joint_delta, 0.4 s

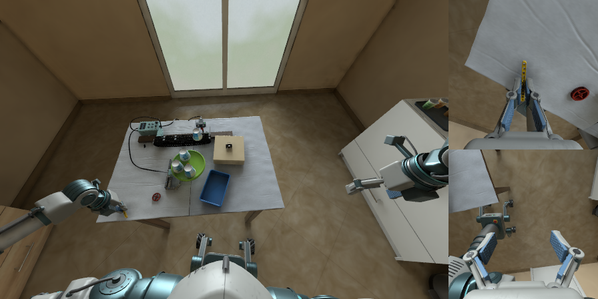R joints 165 72 -114 113 -58 115 -136, 363 -375 294, 0 0 -100, 0 -100 0, 96. L joints 48 115 -50 134 97 -67 69, 293 454 29, 0 0 -100, 69 -72 0, 6. Torso joints 180. Base. Head 6 57. Camera 199 8 712, 53 5 -84, 10 -100 0

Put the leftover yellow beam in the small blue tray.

R499499500499500499500500 L510452666515575360517494 B500500500
